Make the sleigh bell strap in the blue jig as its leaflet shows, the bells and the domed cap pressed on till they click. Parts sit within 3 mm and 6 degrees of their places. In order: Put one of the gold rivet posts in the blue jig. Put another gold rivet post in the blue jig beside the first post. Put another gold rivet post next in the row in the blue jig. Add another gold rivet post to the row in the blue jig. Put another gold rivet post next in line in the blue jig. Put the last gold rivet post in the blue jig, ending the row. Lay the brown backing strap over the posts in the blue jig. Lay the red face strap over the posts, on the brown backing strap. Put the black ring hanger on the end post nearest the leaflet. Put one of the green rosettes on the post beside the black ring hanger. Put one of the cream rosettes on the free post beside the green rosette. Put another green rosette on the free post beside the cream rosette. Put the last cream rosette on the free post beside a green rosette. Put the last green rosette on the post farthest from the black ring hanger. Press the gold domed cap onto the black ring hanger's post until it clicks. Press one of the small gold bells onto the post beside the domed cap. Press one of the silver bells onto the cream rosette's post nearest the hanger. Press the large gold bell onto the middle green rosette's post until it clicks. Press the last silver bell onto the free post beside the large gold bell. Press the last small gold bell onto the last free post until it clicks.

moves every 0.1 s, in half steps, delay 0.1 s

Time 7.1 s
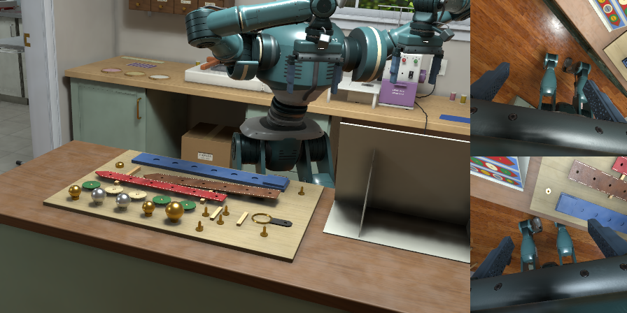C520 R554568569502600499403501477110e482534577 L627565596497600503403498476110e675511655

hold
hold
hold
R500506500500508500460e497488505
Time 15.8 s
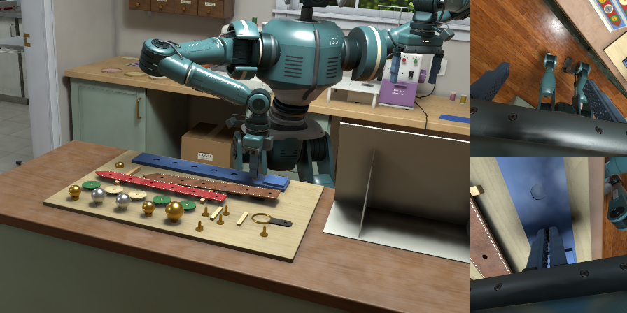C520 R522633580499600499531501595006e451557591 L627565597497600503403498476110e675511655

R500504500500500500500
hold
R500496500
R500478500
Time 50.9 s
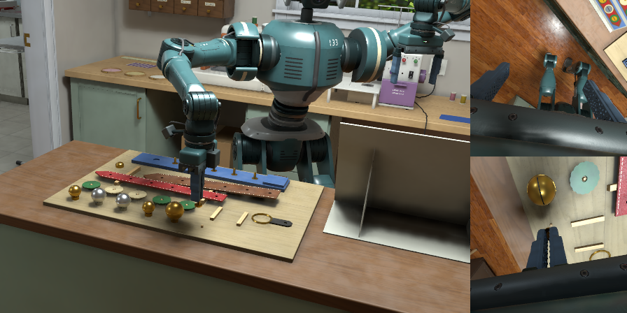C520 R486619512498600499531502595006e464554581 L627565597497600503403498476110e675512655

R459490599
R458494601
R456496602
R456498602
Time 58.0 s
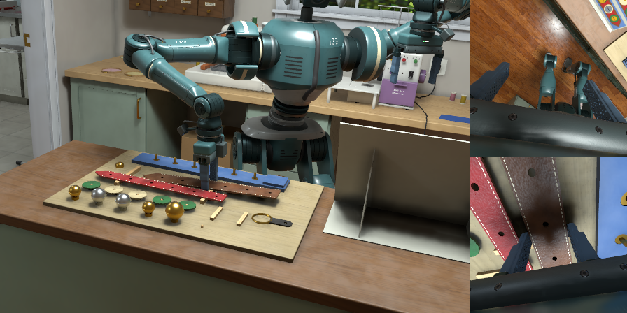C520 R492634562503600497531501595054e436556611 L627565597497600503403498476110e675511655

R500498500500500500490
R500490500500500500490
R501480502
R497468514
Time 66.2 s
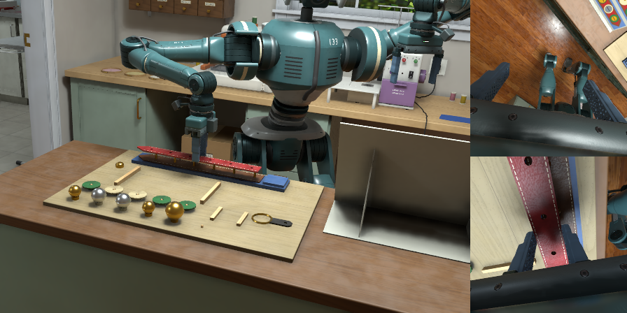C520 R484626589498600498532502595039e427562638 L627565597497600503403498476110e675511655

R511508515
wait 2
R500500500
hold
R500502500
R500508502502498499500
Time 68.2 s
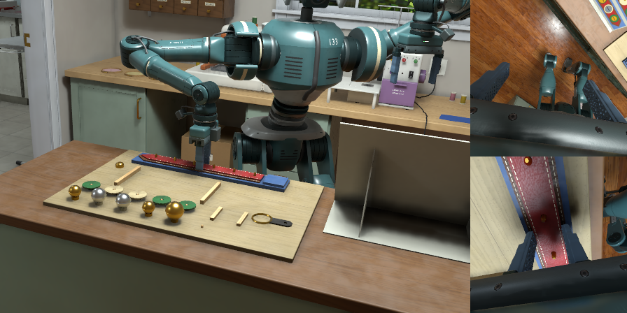C520 R486633592498600499531501595039e427561637 L627565597497600503403498476110e675511655

R500502500
hold
R498490500
R498470500
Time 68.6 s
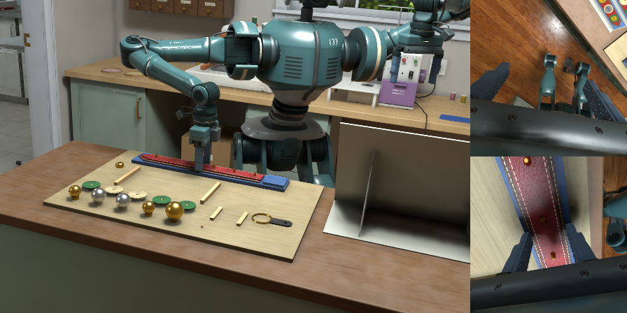C520 R485633592498600500531501595051e427561636 L627565597497600503403498476110e675511655

R507460489500514500489
R522468470500536500500
R534480453500556500500
R541488444500568500500
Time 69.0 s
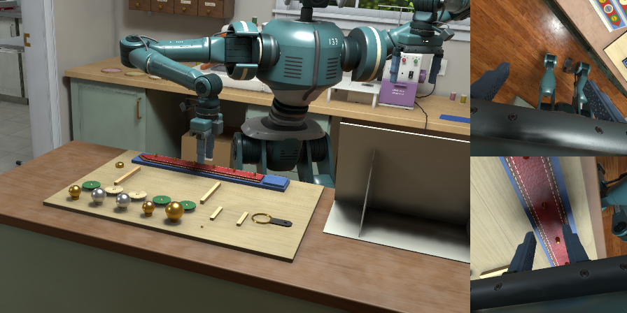C520 R488627588498600500547501588040e428561634 L626565597497600503403498476110e675511655

R544494441500574500500
R542496438500574500500
R542498438500574500500e535476424
R542498438498574500500e536474431
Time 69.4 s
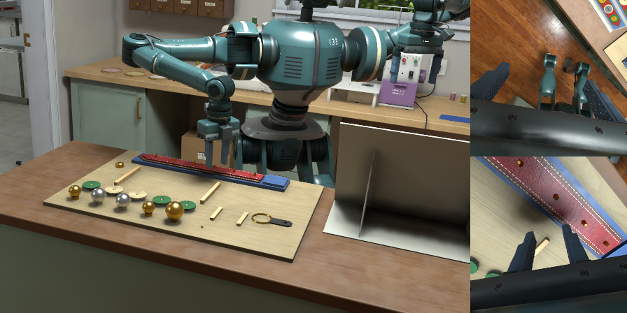C520 R497625575498600501585501553040e433557616 L627565597497600503403498476110e675511655

R542498438498574500500
R544500441500574500500
R544502441500574500500
R544504441500574500500
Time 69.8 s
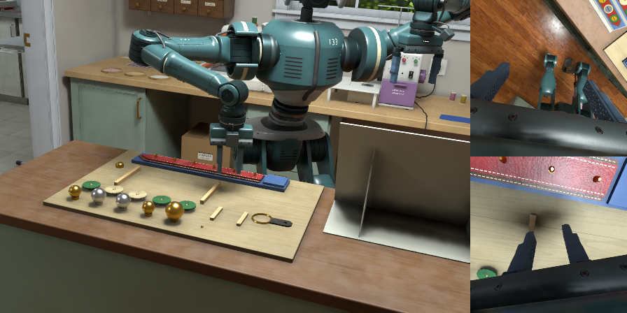C520 R505625562499600502600501502040e441552602 L626565597497600503403498476110e675511655

R544502441498574500500
R542502440498574500500e551490451
R542504440498574500500
R540506440500574500500
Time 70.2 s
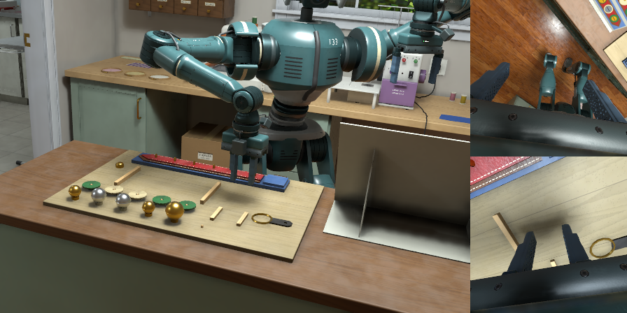C520 R514626550500600502587501451040e452551590 L626565597497600503403498476110e675511655

R537506441500574500500
R538506439500574500500
R539508442500574500500
R541510442498572500500
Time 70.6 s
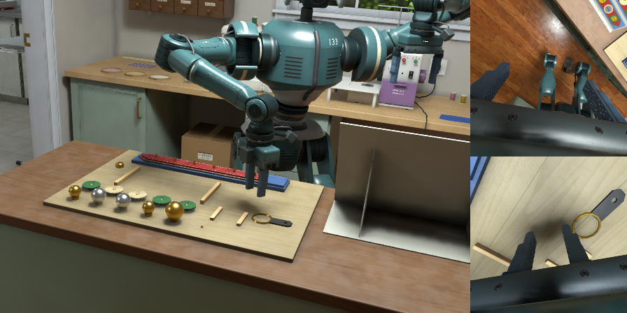C520 R521627537501600503549502413040e463551582 L626565597497600503403498476110e675511655

R541510442498572500500e564504468
R541514444500572500500
R535516449500566500500
R531518458500554500500
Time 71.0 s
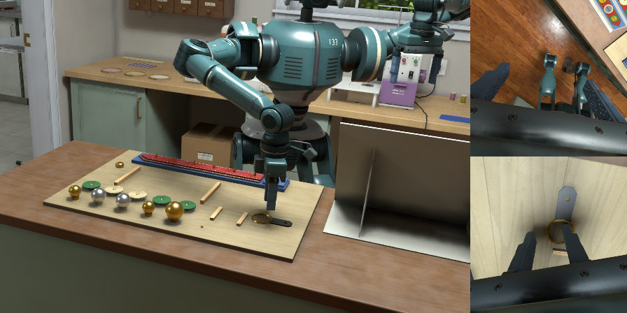C520 R530630526502600502499502400040e476553575 L627565597497600503403498476110e675511655

R522516468498538501500
R516516479498524500500
R507514489498512500500
hold
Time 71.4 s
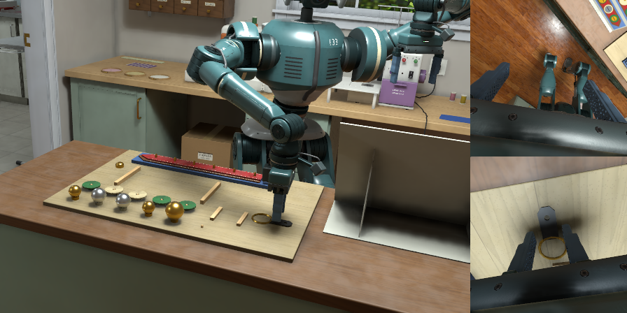C520 R534633520502600501474501403040e485556572 L627565597497600503403498476110e675511655

hold
hold
R500508500500504500500
R500514502502506500500
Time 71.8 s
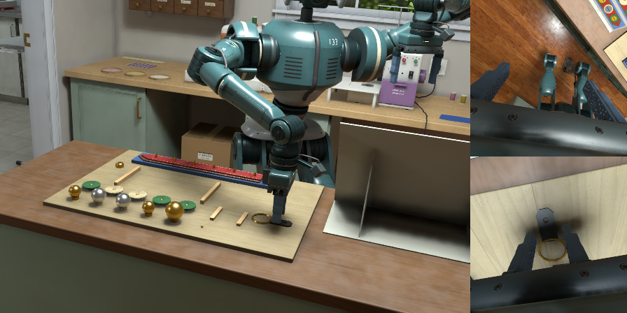C520 R534634520502600500474501404040e486557572 L627565597497600503403498476110e675511655

R500516502
R500514500500502500460
hold
hold
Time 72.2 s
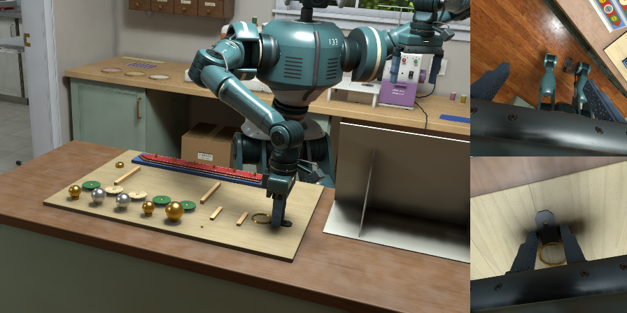C520 R534637520502600501471502404030e486558572 L627565597497600503403498476110e675511655

hold
R500498500
R500490500
R500482502500496500500
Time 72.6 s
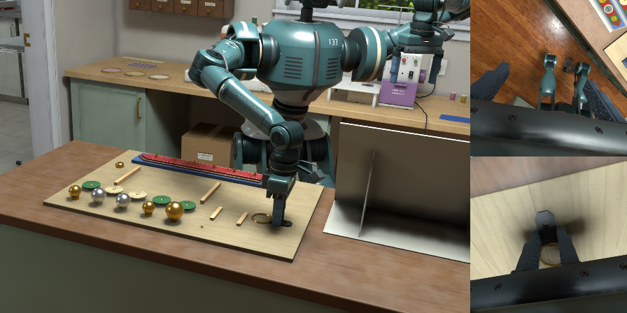C520 R534637520502600501471501404025e486558572 L627565597497600503403498476110e675511655

R500474510500484500500
R497472520500468500500
R496474532500450500500
R494478540500438500500
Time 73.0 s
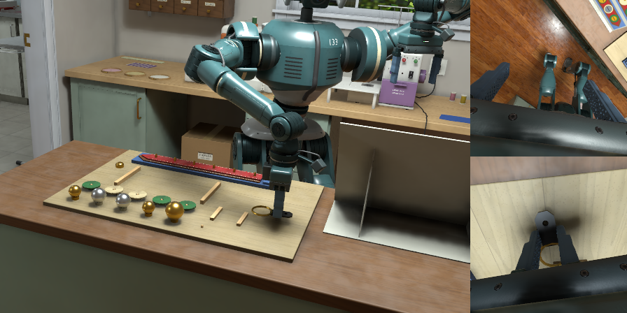C520 R534632523502600501486501401025e484555572 L627565597497600503403498476110e675511655

R493484544502434500500
R493486544502432500500
R495490544500430500500
R495492546500430500500e472488512
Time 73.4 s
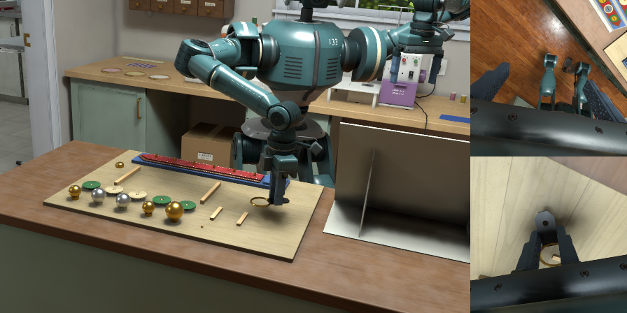C520 R533628531501600502535501406025e477553575 L627565597497600503403498476110e675511655

R493492546500432500500e474484512
R495494544500432500500e477492511
R495496544502430500500e479494511
R495494544502430500500e479494511
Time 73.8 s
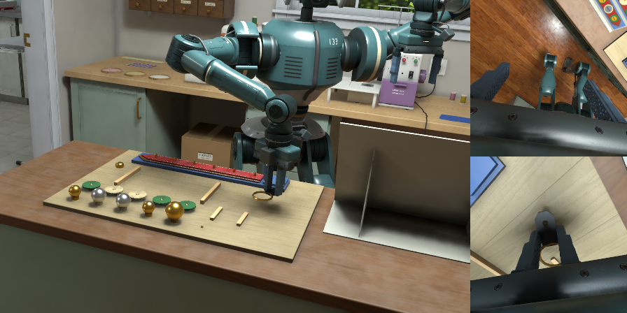C520 R532627541500600502576501434025e471551578 L627565597497600503403498476110e675511655

R493494546500430500500
R493494546500432500500
R493496546500432500500
R493496546500430500500
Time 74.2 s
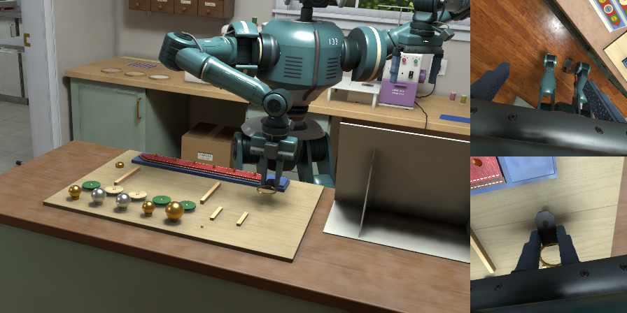C520 R531626550499600501598501479025e466550580 L626565597497600503403498476110e675511655

R493496546502430500500
R493496546502430500500
R493498546500430500500
R493502546500432500500e483494512
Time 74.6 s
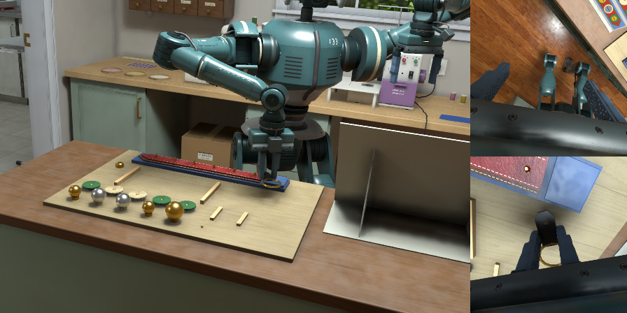C520 R530625560498600501596501530025e461550583 L627565597497600503403498476110e675511655

R493502544500430500500
R494500542502430500500
R493502544502432500500
R491506543500434500500
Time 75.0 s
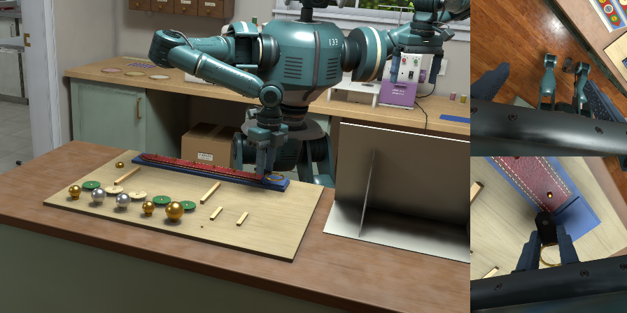C520 R529625569498600500569501572025e458549585 L627565597497600503403498476110e675511655

R493508537500442500500
R497506530502454500500e495496503
R499508520502470500500
R499508512500482500500
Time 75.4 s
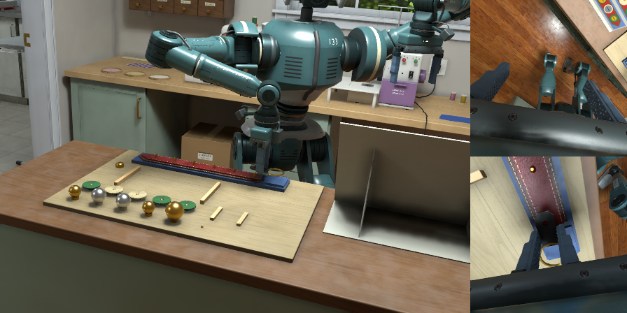C520 R528626577498600500537501593025e456550587 L626565597497600503403498476110e675511655

hold
R500502502
R500502500500500500500
hold
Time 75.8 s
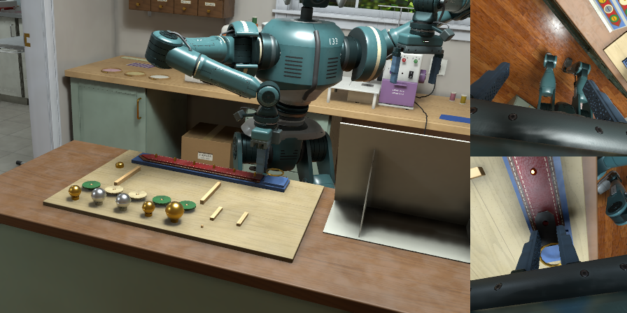C520 R528628578498600499532501595025e456550587 L626565597497600503403498476110e675511655

hold
R502502499499498498500
R504506499
R504512501
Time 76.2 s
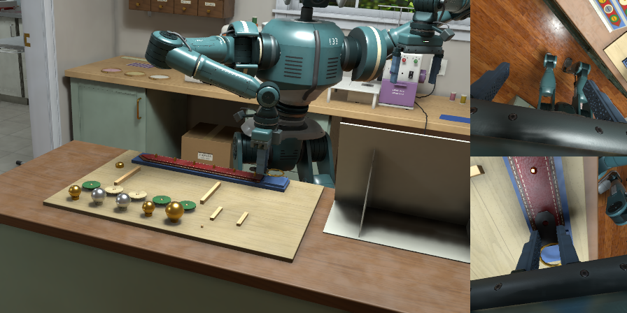C520 R528628578499600499531502595025e456550587 L627565597497600503403498476110e675511655

R502516500
R500518500
R500518500
R500512500
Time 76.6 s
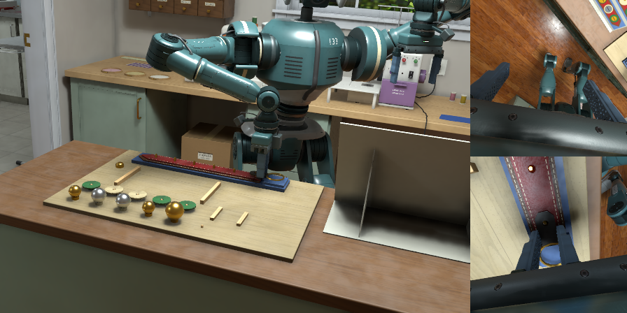C520 R528631578499600499531502595025e457552586 L627565597497600503403498476110e675511655

hold
hold
R500502500500500500514
R500502500500500500512
hold
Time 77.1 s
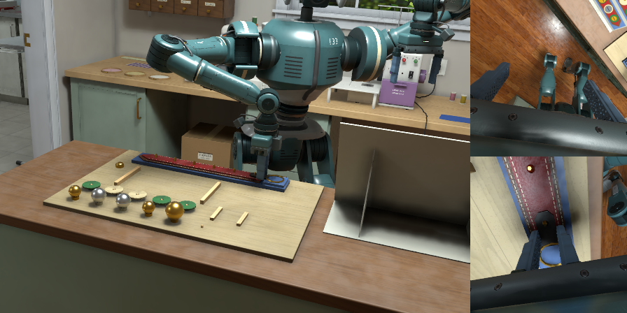C520 R528632578499600499531501595026e457552586 L627565597497600503403498476110e675511655

hold
R500498500500500500517
R500484500
R493470494
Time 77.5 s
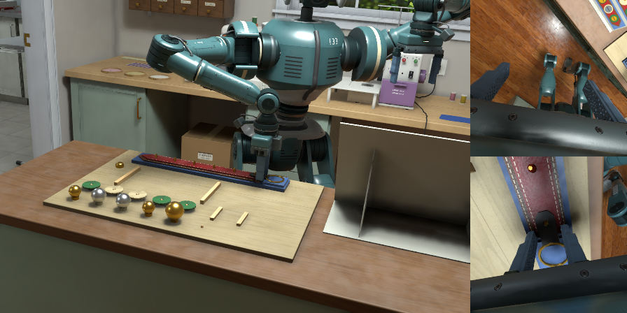C520 R528632578499600499531501595041e457552586 L627565597497600503403498476110e675511655

R478462480
R460462461
R444468445
R434476434
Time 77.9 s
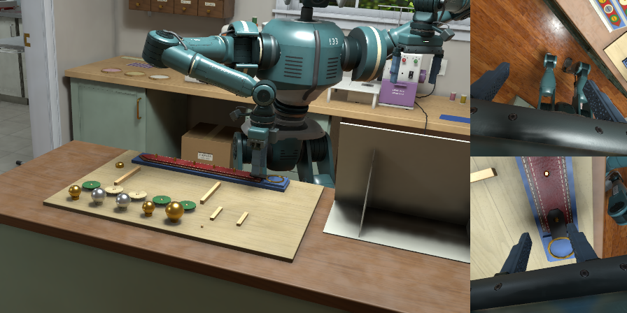C520 R524625574499600499531502595054e452550590 L627565597497600503403498476110e675511655

R429484431
R427490430e477498527
R429494431
R431494429
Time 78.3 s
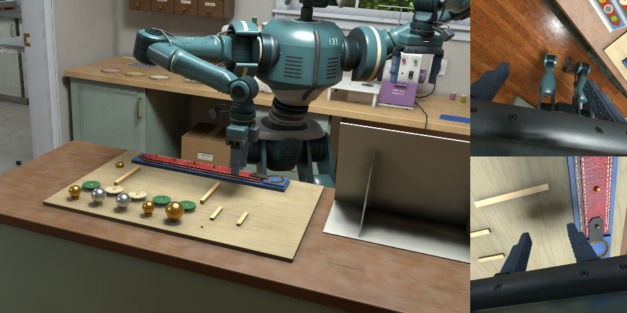C520 R509622560499600499531501595054e445550597 L626565597497600503403498476110e675511655

R428494426
R425496428
R425500428500502502500
R432504434
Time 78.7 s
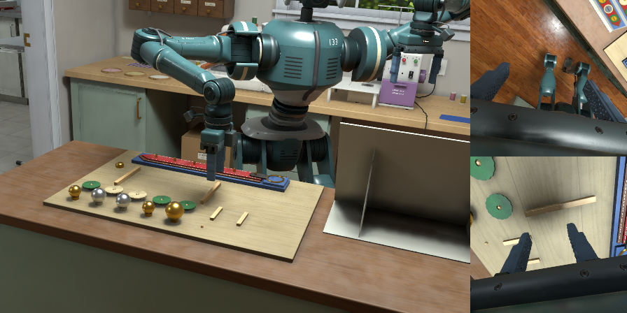C520 R494620545499600499531501595054e443551599 L627565597497600503403498476110e675511655

R444508443
R457510456
R472512470e512496486
R485512484e509494490
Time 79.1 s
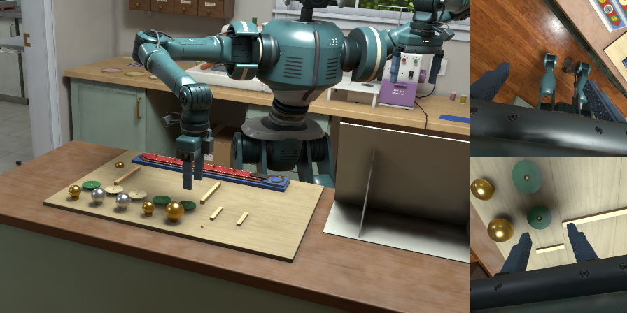C520 R482622533499600499532501595054e445552597 L626565597497600503403498476110e675511655

R496506493e503498497
hold
R500500500
hold
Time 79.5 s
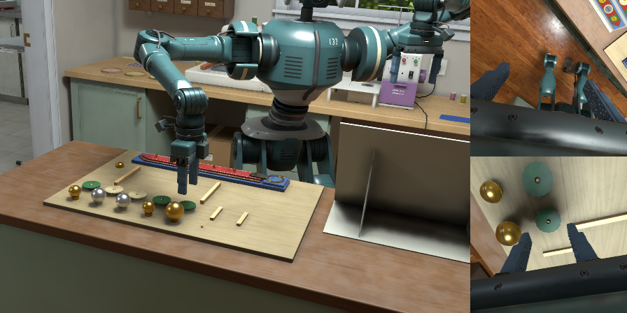C520 R480623531498600499532501595054e446551596 L627565597497600503403498476110e675511655

R500504500
R500518500
R500534500500498500500
R500544498
R500544500
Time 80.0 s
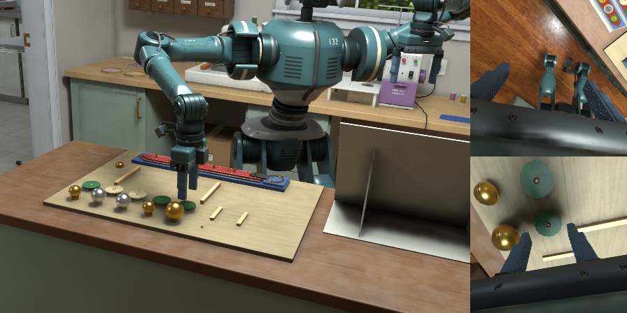C520 R480628531498600499531501595054e446552595 L627565597497600503403498476110e675511655

R500536500
R498526500
R498514500
hold
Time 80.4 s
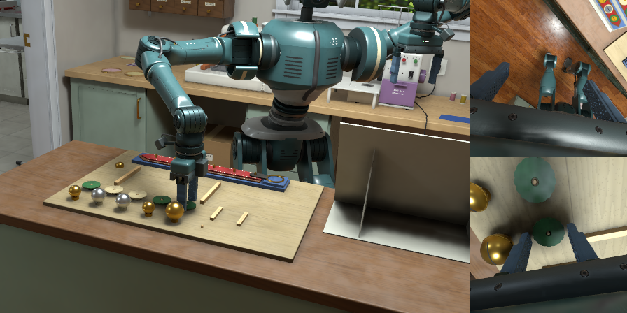C520 R480635531498600499531501595054e448555594 L627565597497600503403498476110e675511655

hold
R500500500500500500460
R500500500500500500460
R500500500500500500460
R500500500500500500490
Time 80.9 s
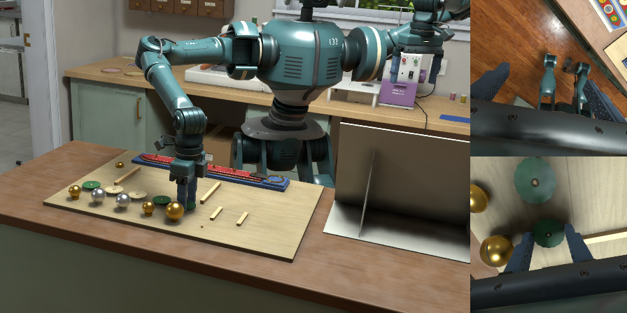C520 R480635531498600499531501595047e448555594 L627565597497600503403498476110e675511655

R500496500500500500490
R500488500500500500490
R505480505
R513470522
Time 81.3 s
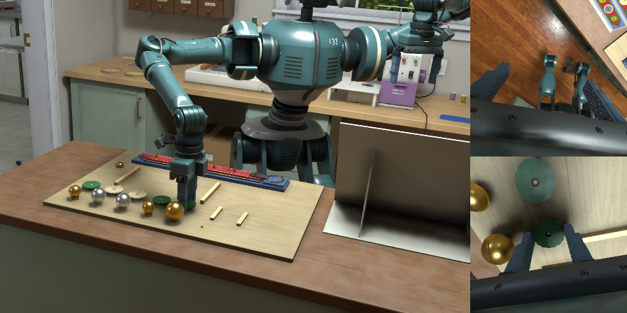C520 R480634531498600499531502595046e447555594 L627565597497600503403498476110e675511655

R524466543
R538470571
R546478590
R551482599
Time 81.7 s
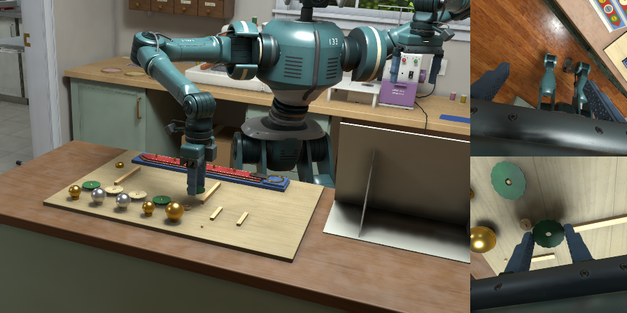C520 R486627542498600498531502595046e443553599 L627565597497600503403498476110e675511655

R553486600
R551490601502502500500
R549496599
R552500597e493498511
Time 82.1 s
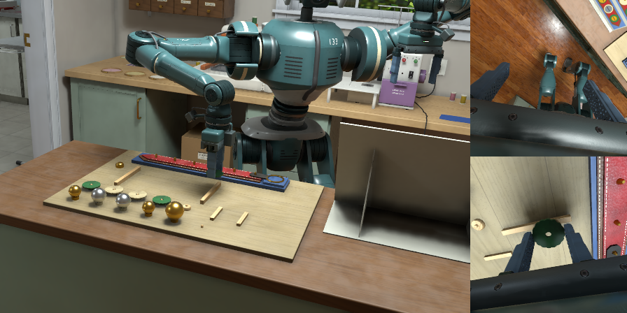C520 R497625562498600498532502595046e438554607 L627565597497600503403498476110e675511655

R551506593e500496500
R544510579
R534512560
R521514538
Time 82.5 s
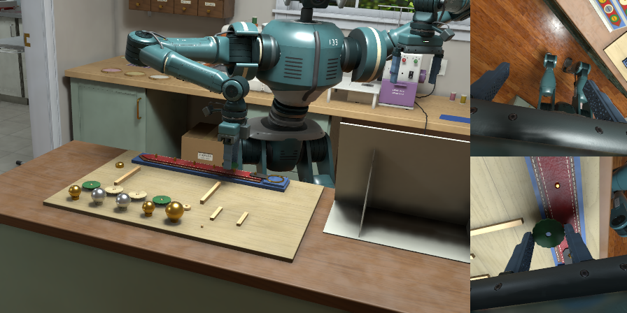C520 R507626580498600499532502595046e438554607 L627565597497600503403498476110e675512655

R511512521
R504508509
hold
hold
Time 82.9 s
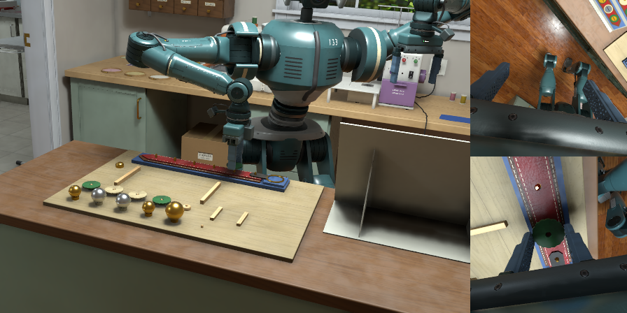C520 R509628584498600499532502595046e439554606 L626565597497600503403498476110e675512655

R502502499
R502508499
R502514499
R500518500
R500518500
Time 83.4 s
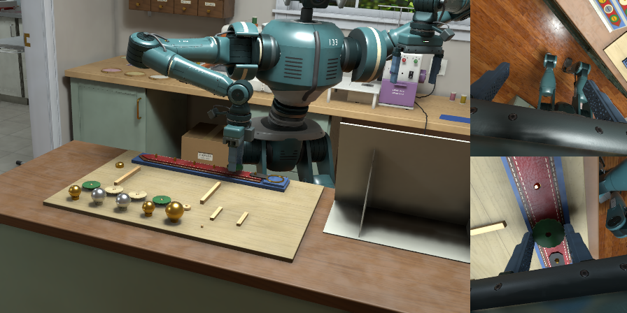C520 R509630584498600499532501595046e439555605 L627565597497600503403498476110e675512655

R500518500
hold
hold
R500502500500500498514
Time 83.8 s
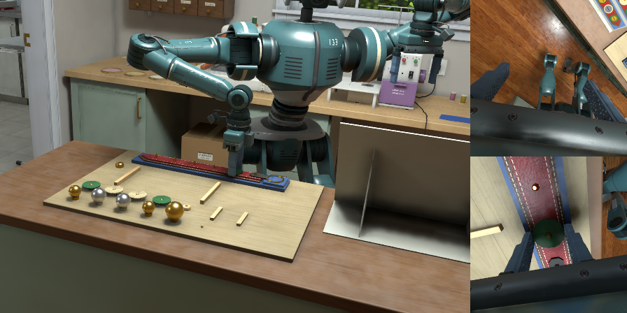C520 R509632584498600499532501595046e440555604 L627565597497600503403498476110e675511655

R500502500500500500512
R500504500500500500500
hold
hold
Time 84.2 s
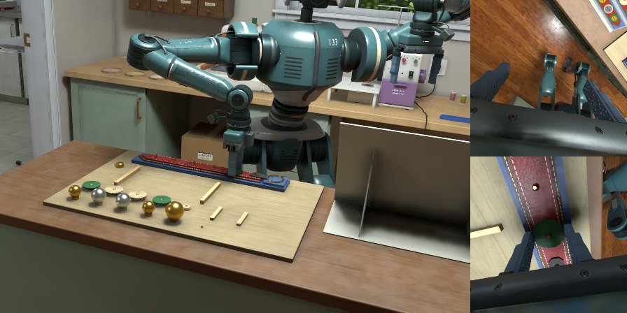C520 R509632584498600499531501595046e440555604 L627565597497600503403498476110e675512655

hold
R500500500
hold
R500496500
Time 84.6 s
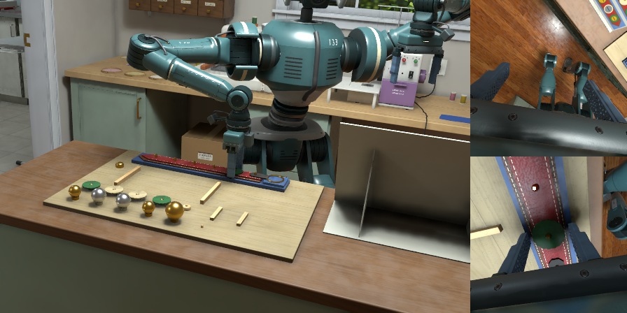C520 R509633584498600499531501595058e440556604 L627565597497600503403498476110e675512655

R500484500
R495470497
R475462484
R451460465
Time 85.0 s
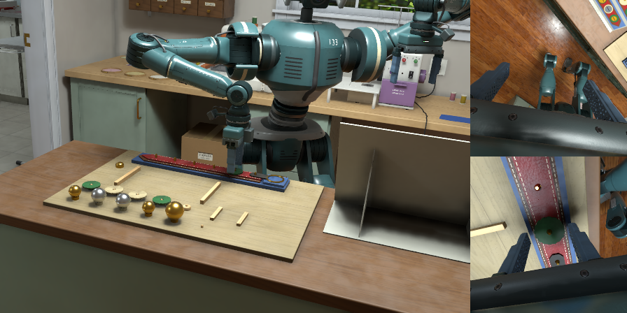C520 R508629584498600499531501595058e439555605 L627565597497600503403498476110e675512655

R428466449
R414474441
R408484438
R406488437
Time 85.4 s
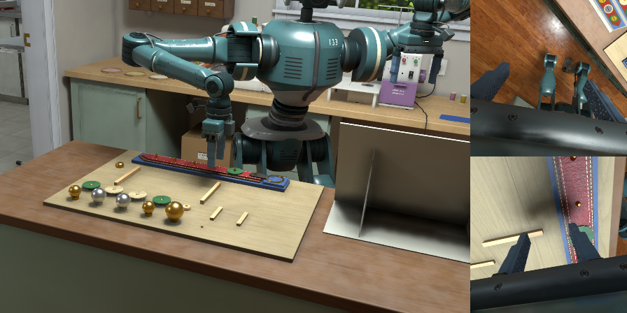C520 R493622573499600499532501595058e433556616 L626565597497600503403498476110e675512655

R407492436
R407494436
R409496436
R409500436
